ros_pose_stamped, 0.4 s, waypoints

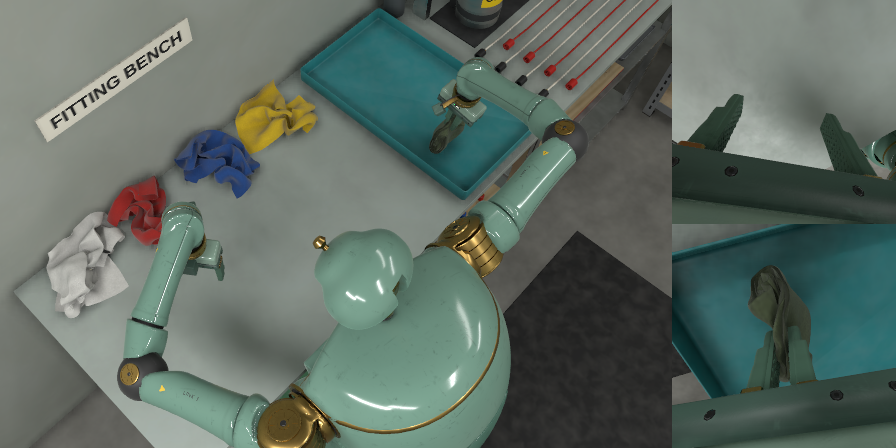R 424 -599 880, 17 -1 -99, 99 0 17, 10. L 543 137 934, 0 -1 -100, -82 -58 0, 80. Base. Camera -127 427 2330, 34 -36 -87, -73 -69 1
right_pose: {position: {x: 0.4239, y: -0.5985, z: 0.8796}, orientation: {x: 0.704, y: 0.705, z: 0.055, w: 0.064}}
right_gripper: {position: 0.0104}
left_pose: {position: {x: 0.5434, y: 0.1370, z: 0.9338}, orientation: {x: 0.888, y: -0.460, z: 0.002, w: 0.002}}
left_gripper: {position: 0.0797}
base: {forward: 0.0000, left: 0.0000, turn_left: 0.000}

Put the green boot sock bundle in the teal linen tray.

right_pose: {position: {x: 0.3674, y: -0.5968, z: 0.8335}, orientation: {x: 0.697, y: 0.698, z: 0.116, w: 0.117}}
right_gripper: {position: 0.0054}
left_pose: {position: {x: 0.5433, y: 0.1371, z: 0.9339}, orientation: {x: 0.888, y: -0.460, z: 0.002, w: 0.002}}
base: {forward: 0.0001, left: 0.0000, turn_left: 0.000}
